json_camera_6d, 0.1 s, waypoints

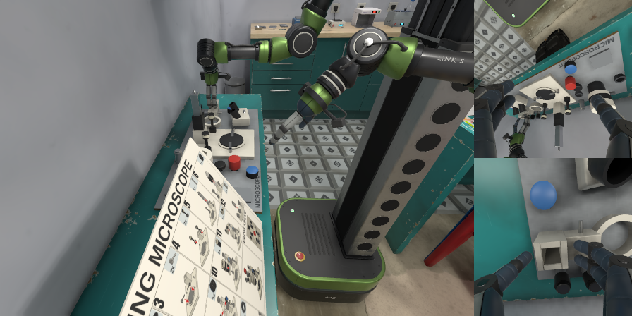R -108 -260 1036, 1 79 61, -4 61 -79, 59, tips 0 -39 146, 12 37 146, -12 38 147. L 138 -76 605, -35 48 81, -68 46 -57, 109, tips 0 64 146, 12 -63 147, -12 -62 147. Base. Camera 1279, -2 -79 -62
{"right": {"position": [-0.108, -0.260, 1.036], "rotation": [0.999, 0.015, -0.037, -0.039, 0.615, -0.788], "gripper": 0.059, "thumb": [0.000, -0.039, 0.146], "index": [0.012, 0.037, 0.146], "middle": [-0.012, 0.038, 0.147]}, "left": {"position": [0.138, -0.076, 0.605], "rotation": [0.644, 0.746, -0.166, -0.682, 0.463, -0.566], "gripper": 0.109, "thumb": [0.000, 0.064, 0.146], "index": [0.012, -0.063, 0.147], "middle": [-0.012, -0.062, 0.147]}, "base": [0.000, 0.000, 0.000]}

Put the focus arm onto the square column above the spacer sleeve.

{"right": {"position": [-0.108, -0.259, 1.037], "rotation": [0.999, 0.005, -0.039, -0.033, 0.620, -0.784], "gripper": 0.059, "thumb": [0.000, -0.039, 0.146], "index": [0.012, 0.038, 0.147], "middle": [-0.012, 0.037, 0.147]}, "left": {"position": [0.138, -0.076, 0.605], "rotation": [0.649, 0.739, -0.179, -0.683, 0.462, -0.566], "gripper": 0.109, "thumb": [0.000, 0.064, 0.145], "index": [0.012, -0.063, 0.147], "middle": [-0.012, -0.063, 0.147]}, "base": [0.000, 0.000, 0.001]}
